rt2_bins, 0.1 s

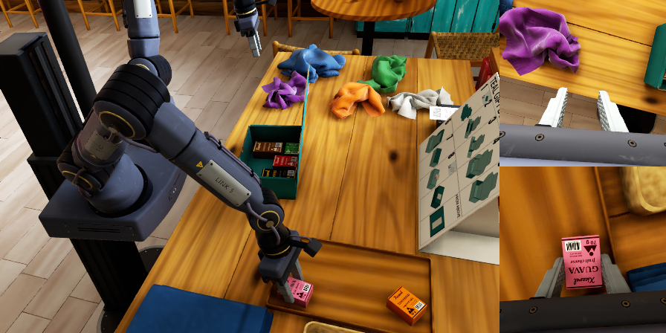R 510 -334 32, 24 -8 -97, -32 -95 0, 45. L 353 434 240, 18 0 -98, 0 -100 0, 40. Base. Camera 553 -869 808, -16 76 -63, 99 13 -9

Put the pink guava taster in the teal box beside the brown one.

0 129 128 137 128 126 128 173 128 128 128 128 128 128 163 128 128 128
